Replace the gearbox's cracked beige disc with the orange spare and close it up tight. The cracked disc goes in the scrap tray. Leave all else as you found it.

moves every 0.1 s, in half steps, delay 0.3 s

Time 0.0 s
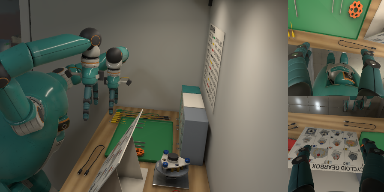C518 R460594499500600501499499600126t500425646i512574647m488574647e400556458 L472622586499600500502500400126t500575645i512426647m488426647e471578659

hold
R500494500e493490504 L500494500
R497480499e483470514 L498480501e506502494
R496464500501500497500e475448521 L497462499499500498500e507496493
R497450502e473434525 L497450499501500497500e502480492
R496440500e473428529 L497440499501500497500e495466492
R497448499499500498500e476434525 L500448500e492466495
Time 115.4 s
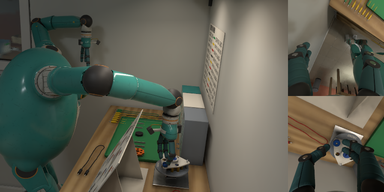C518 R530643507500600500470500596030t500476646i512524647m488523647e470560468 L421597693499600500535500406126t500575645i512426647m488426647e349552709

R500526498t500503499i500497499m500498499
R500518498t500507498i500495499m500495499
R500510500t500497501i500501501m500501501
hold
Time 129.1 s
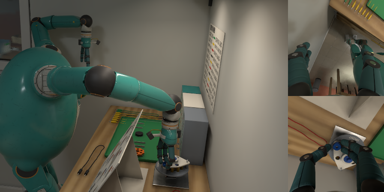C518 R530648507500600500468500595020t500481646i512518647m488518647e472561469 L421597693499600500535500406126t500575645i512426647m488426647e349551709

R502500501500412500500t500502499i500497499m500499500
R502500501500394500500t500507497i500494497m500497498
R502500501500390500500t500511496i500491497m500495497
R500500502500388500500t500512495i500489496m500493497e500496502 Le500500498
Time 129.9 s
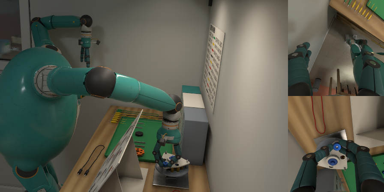C518 R530648508500600500401500514012t500485645i512515647m488514646e472561470 L421598693499600500535500406126t500575645i512426647m488426647e349551709

R497498503500388500500e501498504
R497498503500388500500
R496498501500390500500
R496500501500390500500
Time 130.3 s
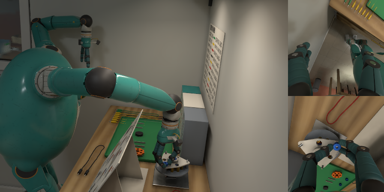C518 R530648508500600500423500436012t500485645i512514647m488514646e472562469 L421597693499600500535500406126t500575645i512426647m488426647e349552709

R496500499500390500500
R496498499500388500500
R498498499500388500500e496496501
R497498497500390500500
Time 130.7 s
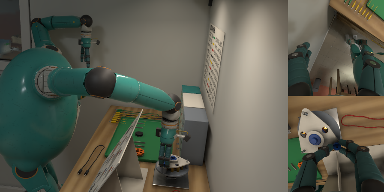C518 R530648508500600500496500400012t500485645i512515647m488514646e471562469 L421597693499600500535500406126t500575645i512426647m488426647e349552709

R497498497500390500500
R497500497498390500500
R499500496498390500500
R499498496500388500500
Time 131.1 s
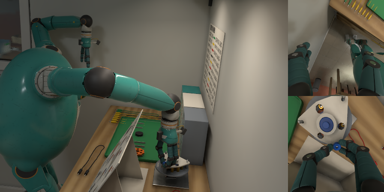C518 R529648508500600500571500430012t500485645i512515647m488514646e471562469 L421597693499600500535500406126t500575645i512426647m488426647e349552709

R499498496500396500500
R500500498500436500500
hold
R500500498500496500500
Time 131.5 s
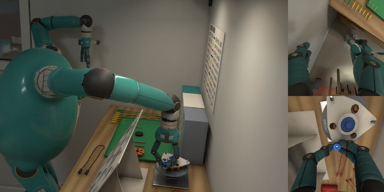C518 R529648508500600500600500505012t500485645i512515647m488514646e471563468 L421597694499600500535500406126t500575645i512426647m488426647e349552709

hold
hold
R500498498500504500500t500508497i500492497m500495498e501494504
R500498500500514500500t500503499i500497499m500498499
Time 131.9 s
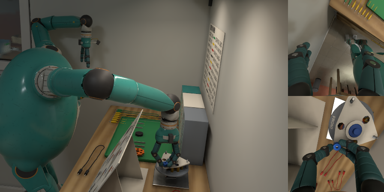C518 R529648508500600500597500524012t500485645i512515647m488514646e471563468 L421597693499600500535500406126t500575645i512426647m488426647e349552709

R500500500500552500500t500499500i500501500m500501500
R500500500500590500500t500498500i500502500m500502500
R500500502500608500500t500497500i500504500m500503500
R500500502500610500500t500496500i500504500m500504500
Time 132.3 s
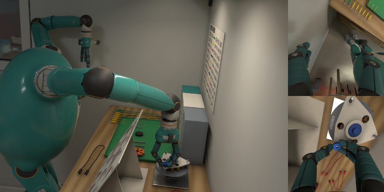C518 R529648508500600500599500515013t500485646i512515647m488515646e471562468 L421597693499600500535500406126t500575645i512426647m488426647e349551709

R500500502500612500500t500496500i500504500m500503500
R501498504500612500500e503494503 Le500500498
R501500504500612500500i500501500
R503500503500612500500i500500499m500501500
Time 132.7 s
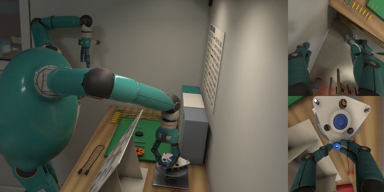C518 R529648508500600500580500439020t500481646i512519647m488518646e471562468 L421597693499600500535500406126t500575645i512426647m488426647e349551709

R502500501500612500500
R502500500500610500500
R502500500500610500500
R502500500500612498500e501496506
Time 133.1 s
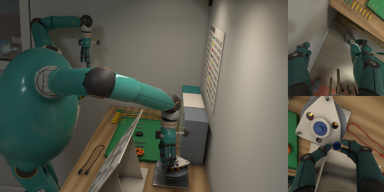C518 R529648508500600500508500400024t500479646i512520647m488519646e472562469 L421597693499600500535500406126t500575645i512426647m488426647e349551709

R502500500500612498500
R502498500502610500500
R501502498500610500500
R501500498500612500500
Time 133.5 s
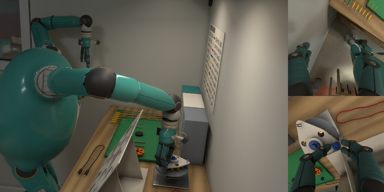C518 R530648508500600499431500428024t500479646i512520646m488520646e472561469 L421597693499600500535500406126t500575645i512426647m488426647e349551709

R501500498500612500500e499496502
R500500498500612500500
R500498500500610500500
R499502496500610500500
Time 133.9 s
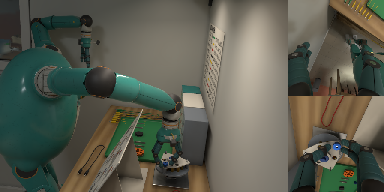C518 R530648508500600500400500503024t500479646i512520646m488520646e472561469 L421597693499600500535500406126t500575645i512426647m488426647e349551709

R499500496500612500500
R498500499500604500500e498494500 Le500500498
R498500500500566500500
hold
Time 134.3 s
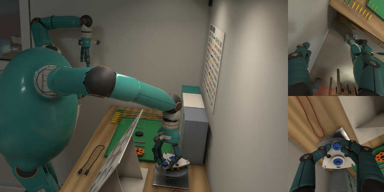C518 R530648507500600500435500576024t500479646i512520646m488520646e472561469 L421597693499600500535500406126t500575645i512426647m488426647e349551709

R500498500
hold
Rt500505500i500496500m500496500
R500500500500496500500t500506500i500490500
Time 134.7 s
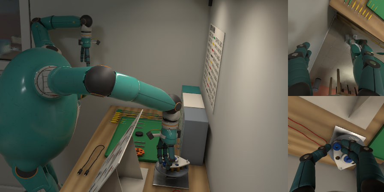C518 R530648507500600500469500595024t500479646i512520646m488520646e472561469 L421597693499600500535500406126t500575645i512426647m488426647e349551709

R502500500500494500500m500496500
R502500500500492500500t500506500i500495500m500495500
R500500500500484500500t500501499i500501499
R502500501500450500500i500501499m500495500
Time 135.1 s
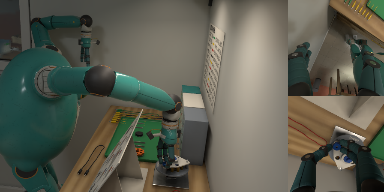C518 R530648507500600500467500594015t500484646i512515647m488517646e472561469 L421597693499600500535500406126t500575645i512426647m488426647e349551709

R502502501500412500500t500505498i500494498m500498499
R500500502500392500500t500509497i500491498m500497498
R500500500500390500500t500510497i500489497m500497498
R500500502500390500500e499498502
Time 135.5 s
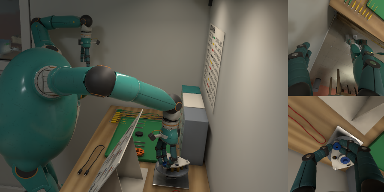C518 R530648508500600500435500576014t500484645i512517647m488513647e472561469 L421597693499600500535500406126t500575645i512426647m488426647e349551709

R499500502500390500500t500510496i500489496m500496498
R499500502500390500500t500511496i500488496m500495498
R498500500500388500500
R498500500500388500500
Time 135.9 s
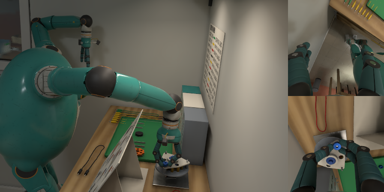C518 R530648508500600500400500503012t500486645i512516647m488513646e472561470 L421598693499600500535500406126t500575645i512426647m488426647e349551709

R498500500500390500500i500488496e498498500
R498500500500390500500
R498500500500388500500
R498500499500388500500
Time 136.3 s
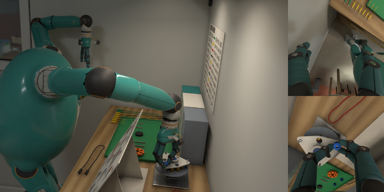C518 R530648508500600500430500428011t500486646i512515647m488513646e472562469 L421597693499600500535500406126t500575645i512426647m488426647e349551709

R500500498500390500500
R500500498500390500500e496496501
R500500498500390500500
R500500498500390500500
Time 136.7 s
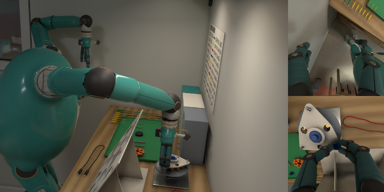C518 R529648508500600500506500400011t500486646i512515647m488513646e471562469 L421597693499600500535500406126t500575645i512426647m488426647e349551709

R500500498500388500500
R500500498500388500500
R501500498500390500500
R501500498500390500500
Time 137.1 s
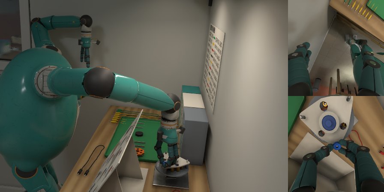C518 R529648508500600500578500438011t500486646i512515647m488513646e471562468 L421597693499600500535500406126t500575645i512426647m488426647e349551709

R502500500500396500500e499496502
R500500500500434500500
Rt500509496i500489496m500497499
Rt500510496i500488496m500496499
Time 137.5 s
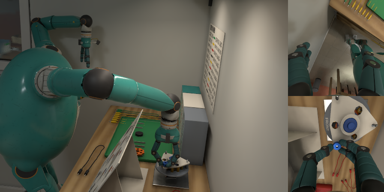C518 R529648507500600500599500514011t500486646i512515647m488513646e471562468 L421597693499600500535500406126t500575645i512426647m488426647e349551709

Rt500509496i500489496m500497499
Rt500510496i500488496m500496499
Rt500508497i500490497
R500500502500502500500t500503499i500497499m500499500
R500500502500512500500t500499500i500501500m500501500
R500500502500552500500t500498500i500502500m500502500
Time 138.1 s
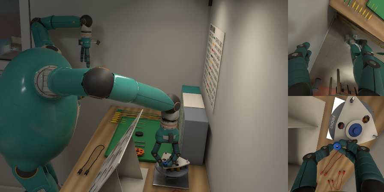C518 R529647507500600500597500523011t500486645i512516647m488513646e471562468 L421597693499600500535500406126t500575645i512426647m488426647e349551709

R499500502500590500500t500497500i500503500m500504500
R500500502500606500500t500496500i500504500m500504500
R500500502500610500500t500495500m500505500
R500502502500612500500t500497500i500502499m500503500
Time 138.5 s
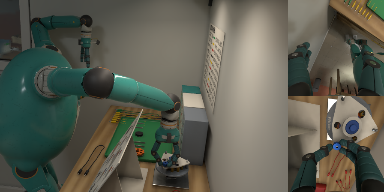C518 R529647508500600500599500487016t500483646i512518647m488516646e471562468 L421597693499600500535500406126t500575645i512426647m488426647e349551709

R500502502500612500500i500500499e503496505
R502500501500612500500
R502498501500612500500
R500504500500612500500
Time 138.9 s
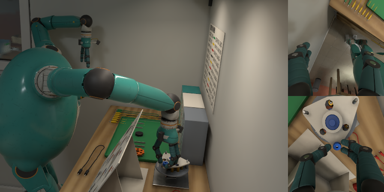C518 R529648508500600500557500418024t500479646i512520647m488520646e471562469 L421597693499600500535500406126t500575645i512426647m488426647e349551709

R504500501500610500500
R504498499500610500500e503494503 Le500500498
R502500500500612500500
R502498500500612498500
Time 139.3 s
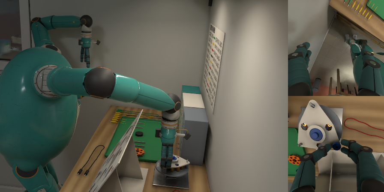C518 R530648508500600500477500403024t500479646i512520646m488520646e472562469 L421597693499600500535500406126t500575645i512426647m488426647e349551709

R502498500500612500500
R501500498500612500500
R501502498500610500500
R500500498500610500500e499494502 Le500500498
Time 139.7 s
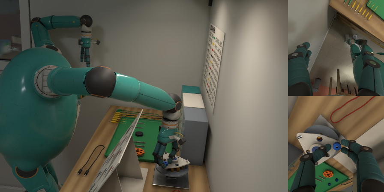C518 R530647508500600500412500452024t500479646i512520646m488520646e472561469 L421597693499600500535500406126t500575645i512426647m488426647e349551709

R500500498500612500500 Le502506501
R500500498500612500500
R500500498500612500500
R500500498500612500500
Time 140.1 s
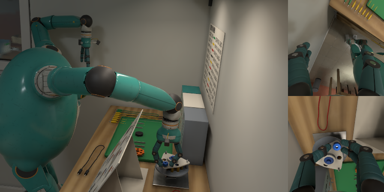C518 R530648508500600500406500533024t500479646i512520646m488520646e472561470 L421598693499600500535500406126t500575645i512426647m488426647e349551709

R500500498500602500500
R498500499500564500500
R498500500500524500500
R500500500
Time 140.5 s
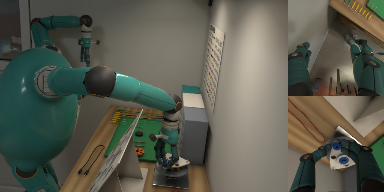C518 R530647507500600500460500592024t500479646i512520646m488520646e472561469 L421597693499600500535500406126t500575645i512426647m488426647e349551709

hold
R500500500500498500500t500505500i500496500m500496500
R500500500500496500500t500506500i500495500
R500500500500492500500t500506500m500495500
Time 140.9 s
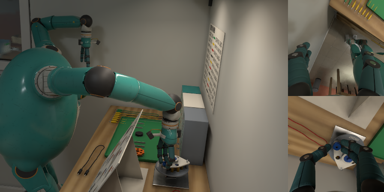C518 R530648507500600500470500595024t500479646i512520646m488520646e472561469 L421597693499600500535500406126t500575645i512426647m488426647e349551709

R500500500500492500500t500506500i500495500m500495500
R500500500500486500500t500501499i500500499m500495500
R500500502500450500500t500503498i500498499m500499499
R502500501500410500500t500507497i500495498m500497498e501496504
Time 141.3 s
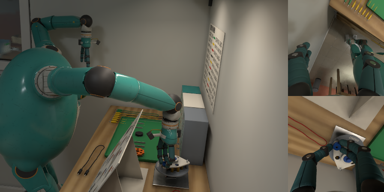C518 R530647507500600500466500594015t500484646i512517647m488516647e472561469 L421597693499600500535500406126t500575645i512426647m488426647e349551709

R500500502500392500500t500510496i500493498m500496498
R500500502500390500500
R499500502500390500500t500510496i500493497m500494498
R499500502500388500500t500510496i500492497m500494498
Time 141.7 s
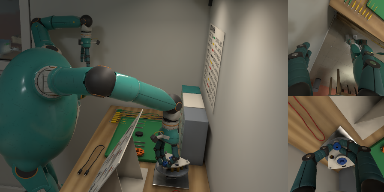C518 R530647507500600500421500561013t500485645i512516646m488515646e472561469 L421597693499600500535500406126t500575645i512426647m488426647e349551709

R499500502500388500500t500511496
R498498500500390500500e499498502
R498500500500390500500m500494498
R498500500500390500500
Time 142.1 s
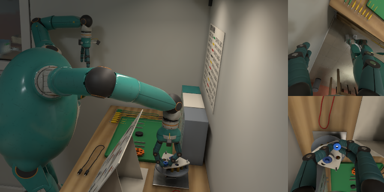C518 R530648508500600500402500482012t500486645i512515646m488514646e472562469 L421597693499600500535500406126t500575645i512426647m488426647e349551709

R498500499500390500500
R498500499500390500500
R498500499500388500500e496496501
R498500499500388500500
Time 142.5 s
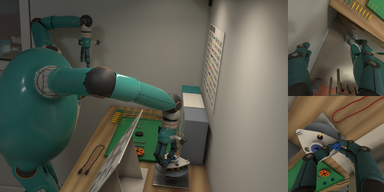C518 R530648508500600500447500415012t500486645i512515646m488514646e472562469 L421597693499600500535500406126t500575645i512426647m488426647e349551709

R498500499500390500500
R500500498500390500500
R499500496500388500500
R499500496500388500500
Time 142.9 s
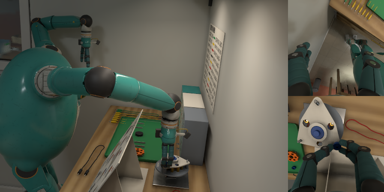C518 R529648508500600500527500404012t500486645i512516646m488514646e472562469 L421597694499600500535500406126t500575645i512426647m488426647e349551709

R500500498500390500500
R501500498500390500500e496496501
R501500498500390500500
R501500498500396500500
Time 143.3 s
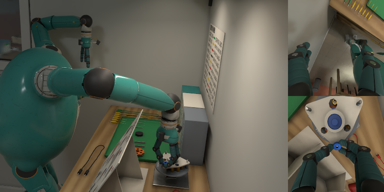C518 R529648508500600500589500455011t500486645i512516646m488514646e471562468 L421597693499600500535500406126t500575645i512426647m488426647e349551709

R502500500500434500500
hold
R500500500500496500500t500509496i500493498m500495498
Rt500507498i500494499m500497499
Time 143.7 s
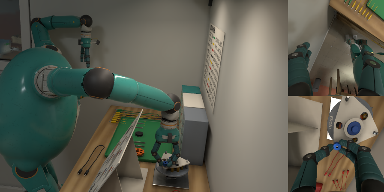C518 R529648507500600500597500522011t500486645i512516646m488514646e471562468 L421597693499600500535500406126t500575645i512426647m488426647e349551709

hold
Rt500505498i500495499m500497499
R500500500500504500500t500502499i500498499m500499499
R500500502500514500500t500499500i500501500m500501500
R500500502500552500500t500498500i500502500m500502500
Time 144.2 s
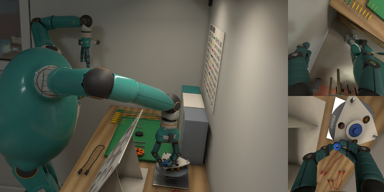C518 R529647507500600500597500524012t500486646i512516647m488514646e471562468 L421597693499600500535500406126t500575645i512426647m488426647e349551709

R500500502500590500500t500497500i500504500m500503500
R500500502500608500500t500497500i500504500m500503500e501496504
R500500502500610500500i500502500
R501500504500610498500t500497500m500502500
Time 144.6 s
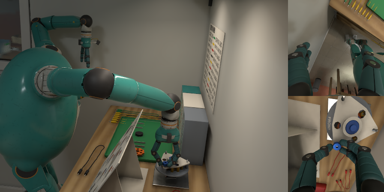C518 R529647508500600500599500487017t500483646i512518647m488516646e471562468 L421597693499600500535500406126t500575645i512426647m488426647e349551709

R500504502500612500500
R502500501500612500500
R502500501500612500500e501494504 Le500500498
R500500502500610500500
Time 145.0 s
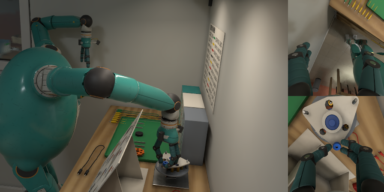C518 R529648508500600500557500418022t500480646i512520647m488519646e471562469 L421598693499600500535500406126t500575645i512426647m488426647e349551709

R502498501500612500500
R502498500500612500500m500501501
R501502498500612500500
R501502498500612500500
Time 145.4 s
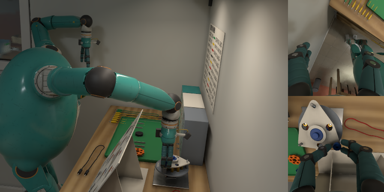C518 R530647508500600500477500403023t500479646i512520647m488519646e472562469 L421597694499600500535500406126t500575645i512426647m488426647e349551709

R502500500500612498500e500494502 Le500500498
R502498500500610500500
R501498498500610500500
R501500496500612500500
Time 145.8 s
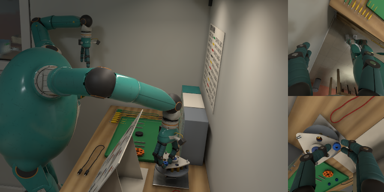C518 R530648508500600500412500452024t500479646i512520647m488520647e472561469 L421597693499600500535500406126t500575645i512426647m488426647e349551709

R500502498500612500500
R500500498500612500500
R500500498500612500500e497494503
R500500498500610500500
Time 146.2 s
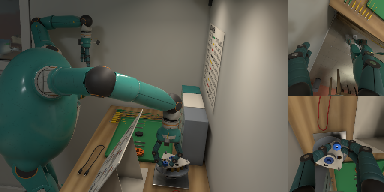C518 R530647508500600500406500533024t500479646i512520647m488520647e472561469 L421597693499600500535500406126t500575645i512426647m488426647e349551709

R500500500500602500500
R498500499500566500500
hold
R500500500
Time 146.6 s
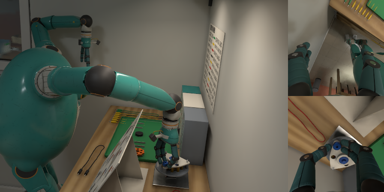C518 R530647507500600500459500591024t500479646i512520647m488520647e472561469 L421597693499600500535500406126t500575645i512426647m488426647e349551709

R500500500500500500500
hold
Rt500505500i500496500m500495500
R500500500500496500500t500506500i500495500m500494500
R500500500500492500500t500506500i500495500m500494500
R500500500500492500500t500506500i500495500m500493500
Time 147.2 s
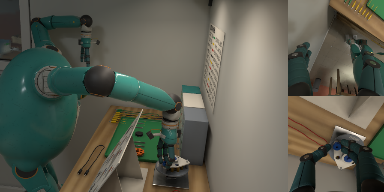C518 R530647507500600500469500595023t500480646i512520647m488520647e471561469 L421597693499600500535500406126t500575645i512426647m488426647e349551709

R500500500500484500500t500503499i500498499m500497499
R500500502500446500500t500507497i500495498m500495498
R502502501500406500500t500511495i500492497m500492496
R502502501500388500500t500508496i500494498m500494497
